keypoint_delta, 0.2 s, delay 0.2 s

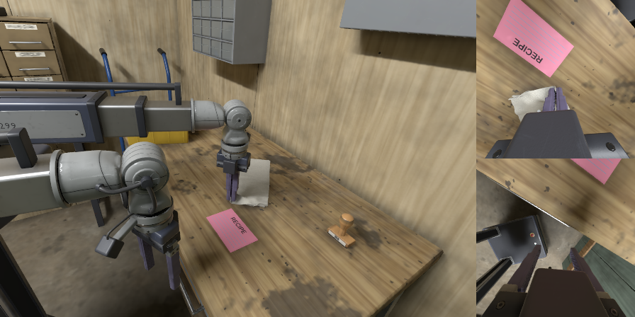R -123 435 307, 0 100 0, 84 0 -55, 60. L 7 435 553, 0 100 0, -96 0 27, 3. Camera 1356, 3 49 87, 100 -6 0

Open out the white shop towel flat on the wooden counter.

R500500500 L500500500475500508527500494
